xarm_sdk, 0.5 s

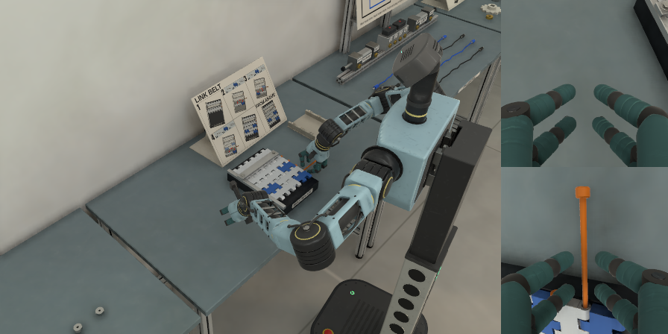R 407 -101 52, 34 -6 -94, -92 17 -34, 19, tips 19 -18 131, 19 18 131, -19 18 131, -19 -18 131. L 470 319 121, 55 -26 -79, -42 -91 1, 16, tips 19 16 131, 19 -16 131, -19 -16 131, -19 16 131. Base. Camera -188 1208 1327, 41 -62 -67, -83 -55 0
right.set_servo_cartesian([407.4, -101.3, 52.1, -160.0, -0.1, -100.5])
right.set_gripper_position(145)
right.move_thumb(18.6, -17.5, 131.3)
right.move_index(18.6, 17.7, 130.7)
right.move_middle(-18.6, 17.9, 131.0)
right.move_ring(-18.6, -18.0, 130.5)
left.set_servo_cartesian([469.9, 318.7, 120.7, 179.6, -37.8, -24.8])
left.set_gripper_position(125)
left.move_thumb(18.6, 16.4, 131.4)
left.move_index(18.6, -16.2, 131.3)
left.move_middle(-18.6, -16.1, 131.3)
left.move_ring(-18.6, 16.0, 131.3)
base.move(0.0, 0.0, 0.0)

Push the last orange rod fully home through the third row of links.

right.set_servo_cartesian([391.9, -179.4, 54.5, -160.0, -0.1, -100.5])
right.set_gripper_position(154)
right.move_thumb(18.6, -18.5, 131.3)
right.move_index(18.6, 17.9, 130.6)
right.move_middle(-18.6, 18.1, 131.4)
right.move_ring(-18.6, -18.2, 130.5)
left.set_servo_cartesian([469.8, 318.4, 120.8, 179.7, -37.8, -24.8])
left.set_gripper_position(122)
left.move_thumb(18.6, 16.5, 131.5)
left.move_index(18.6, -15.8, 131.4)
left.move_middle(-18.6, -16.5, 131.2)
left.move_ring(-18.6, 15.6, 131.2)
base.move(-0.1, 0.0, 0.0)
